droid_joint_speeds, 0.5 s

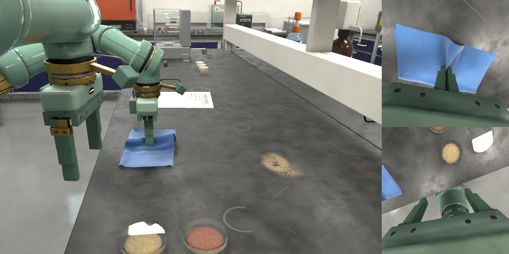R joints 147 27 -96 116 -91 103 -117, 443 -73 135, 0 0 -100, -17 -99 0, 90. L joints -47 131 72 112 133 -100 -92, 537 223 24, 0 0 -100, -5 -100 0, 4. Torso joints 104. Camera 558 -521 363, 11 92 -38, 99 -11 1

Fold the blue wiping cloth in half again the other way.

[0.00, 0.00, 0.00, 0.00, 0.00, 0.00, 0.00, 0.18, 0.15, 0.04, -0.01, -0.04, 0.17, -0.09, 0.02, 0.94, 0.000]
